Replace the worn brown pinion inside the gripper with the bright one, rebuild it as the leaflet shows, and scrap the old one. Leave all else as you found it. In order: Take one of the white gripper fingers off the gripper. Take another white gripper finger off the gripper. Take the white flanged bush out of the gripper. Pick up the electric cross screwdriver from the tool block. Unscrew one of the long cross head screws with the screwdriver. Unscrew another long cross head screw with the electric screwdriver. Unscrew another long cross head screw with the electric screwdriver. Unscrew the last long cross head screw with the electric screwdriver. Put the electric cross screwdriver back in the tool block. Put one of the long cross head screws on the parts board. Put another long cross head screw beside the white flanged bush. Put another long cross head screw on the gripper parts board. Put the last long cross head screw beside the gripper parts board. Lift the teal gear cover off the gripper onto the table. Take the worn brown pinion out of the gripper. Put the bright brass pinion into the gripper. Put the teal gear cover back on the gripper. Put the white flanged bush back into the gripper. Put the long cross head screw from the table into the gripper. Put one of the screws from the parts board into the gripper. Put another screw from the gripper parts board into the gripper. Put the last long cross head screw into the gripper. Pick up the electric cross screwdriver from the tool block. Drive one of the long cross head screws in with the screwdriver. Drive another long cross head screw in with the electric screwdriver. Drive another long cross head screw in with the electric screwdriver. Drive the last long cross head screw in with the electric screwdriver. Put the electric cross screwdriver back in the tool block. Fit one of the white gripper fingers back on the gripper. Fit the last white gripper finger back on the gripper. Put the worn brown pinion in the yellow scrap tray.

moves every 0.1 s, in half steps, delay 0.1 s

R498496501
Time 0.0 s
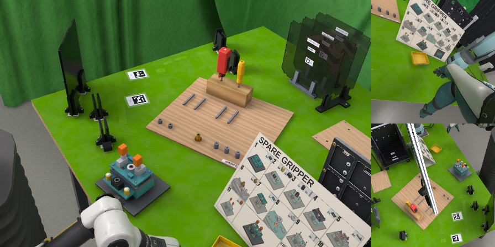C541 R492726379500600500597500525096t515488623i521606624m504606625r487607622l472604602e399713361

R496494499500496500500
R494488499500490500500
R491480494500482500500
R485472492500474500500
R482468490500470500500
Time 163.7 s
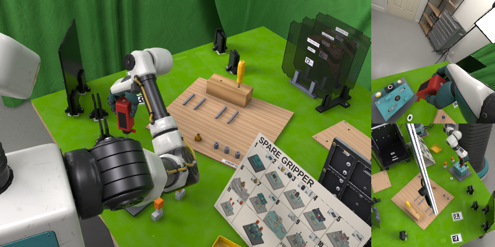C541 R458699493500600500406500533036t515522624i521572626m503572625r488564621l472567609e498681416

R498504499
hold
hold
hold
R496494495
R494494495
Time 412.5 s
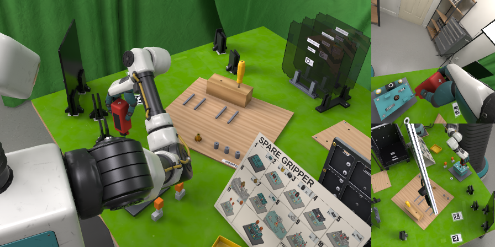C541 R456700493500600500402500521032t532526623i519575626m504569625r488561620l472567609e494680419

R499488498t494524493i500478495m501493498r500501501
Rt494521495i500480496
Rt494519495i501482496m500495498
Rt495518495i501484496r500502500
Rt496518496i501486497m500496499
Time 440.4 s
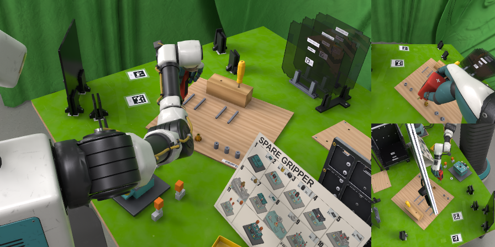C541 R501700537481598509529497596035t520526627i521576626m502574627r487563621l472566609e494670430

B531514485
B534515484
B536516483
B540518481
B542519480
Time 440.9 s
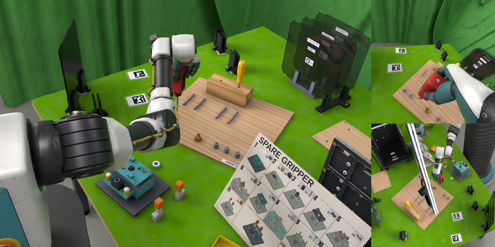C541 R499700547482598510535497594035t520526627i521576626m502574627r487563621l472566609e485670440

B545520478
B546520478
B547521477
B548521477
B550522476
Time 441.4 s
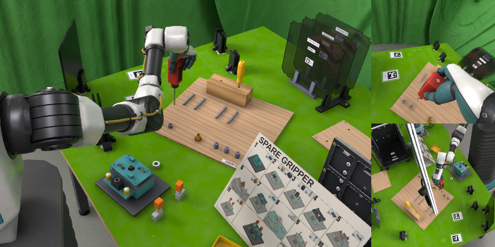C541 R496700560483598511543497590035t520526627i521576626m502574627r487563621l472566609e474670454

B550522476
B550523475
B551523475
B550522476
B550522476
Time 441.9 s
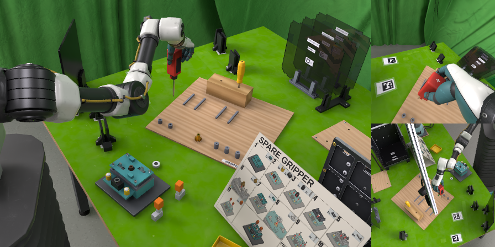C541 R495700574484598513551497586035t520526627i521576626m502574627r487563621l472566609e463670471

B549521477
B548521477
B545520478
B544519479
B543519479
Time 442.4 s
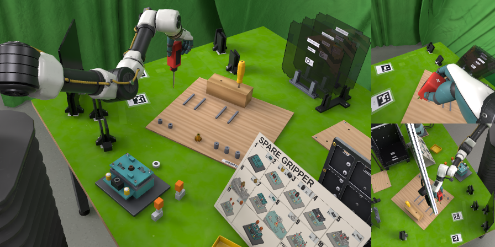C541 R495700588485598514558497581035t520526627i521576626m502574627r487563621l472566609e454670488

B540518480
B537517482
B534515484
B531514485
B528513486
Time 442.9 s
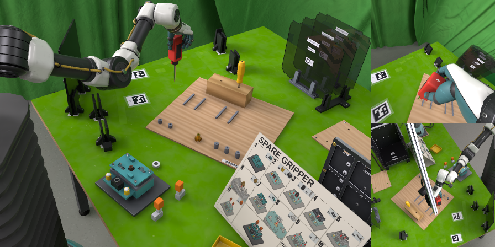C541 R496700599486598515564497577035t520526627i521576626m502574627r487563621l472566609e448670502

B525512488
B522510490
R496492498 B518508492
B514506493
B510505495
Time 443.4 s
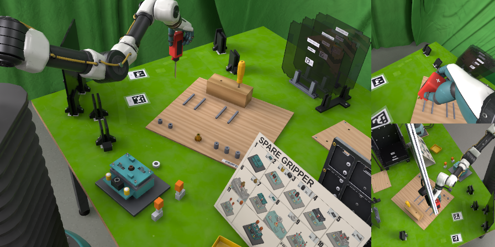C541 R496700605487598516567497574035t520526627i521576626m502574627r487563621l472566609e444670511

B506503497
hold
hold
hold
hold
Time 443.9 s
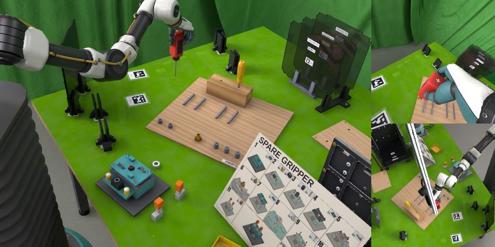C541 R497699606487598516567497574035t520526627i521576626m502574627r487563621l472566609e444670513

hold
Re503500503
hold
Re506508503
R499490496e506508503
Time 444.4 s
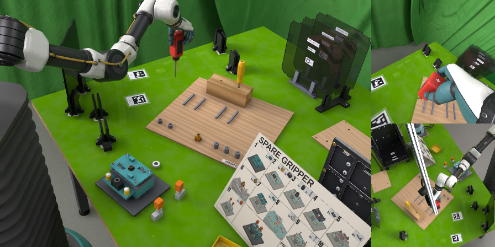C541 R496700606487598516567497574035t520526627i521576626m502574627r487563621l472566609e444670514

Re506512506
Re506512506
R496490499e506514506
Re506516506
Re507518507
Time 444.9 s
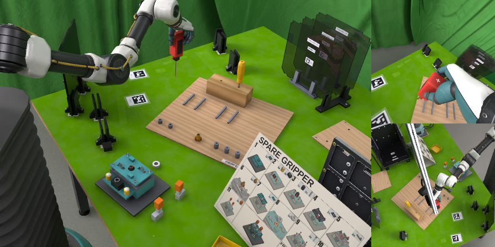C541 R497700606487598516567497574035t520526627i521576626m502574627r487563621l472566609e445674514

Re507520507
Re508522509
R497490497e508522509
Re510524510
Re508524511
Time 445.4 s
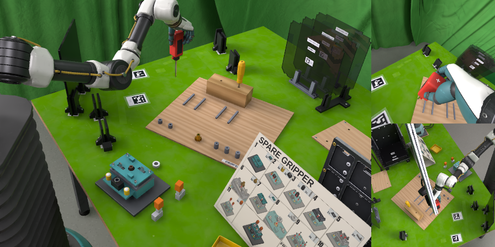C541 R496699606487598516567497574035t520526627i521576626m502574627r487563621l472566609e446681516

Re510524513
Re510524513
Re508524514
R497492497e508524514
Re508522514
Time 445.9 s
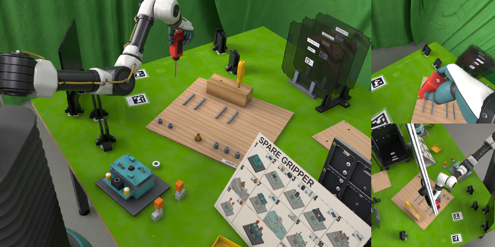C541 R497699606487598516568497574035t520526627i521576626m502574627r487563621l472566609e448688519

Re507522516
Re507522516
Re508522517
Re507522519
Re507522519
